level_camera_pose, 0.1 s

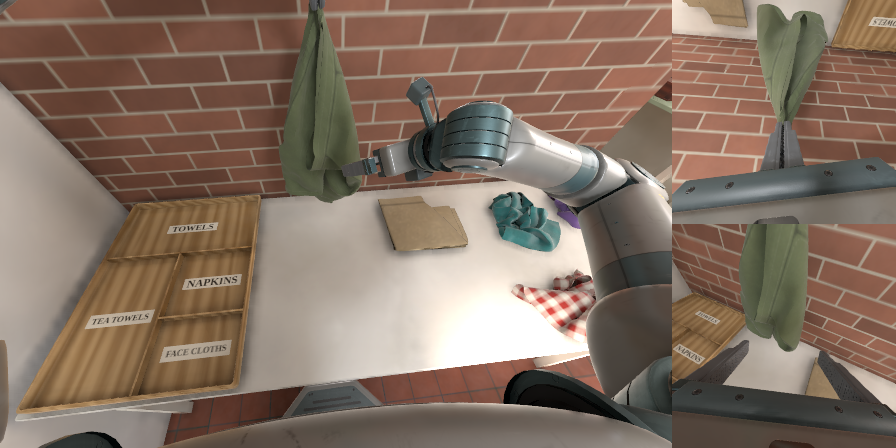R 85 334 450, -34 64 69, 90 0 44, 128. L -36 84 604, -7 71 70, -96 15 -26, 3. Base. Head -7 51. Camera 1570, 0 78 63, 100 0 0
R521583363466564569590500544128 L491521401493571570404515474003 B500500500 E500500

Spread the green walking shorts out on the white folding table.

L491521401492571570404515475003
